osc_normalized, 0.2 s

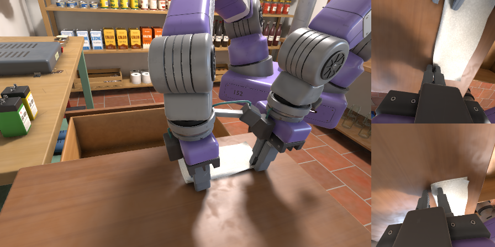R 564 -79 838, -18 11 -98, -74 -67 6, 22. L 460 13 836, 1 -10 -100, -67 -74 7, 7. Camera 835 11 1137, -76 -35 -54, -45 89 6

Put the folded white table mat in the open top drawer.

[-0.018, -0.018, -0.001, -0.001, 0.004, -0.003, 1.00, -0.013, -0.017, -0.001, 0.003, 0.002, 0.003, 1.00]
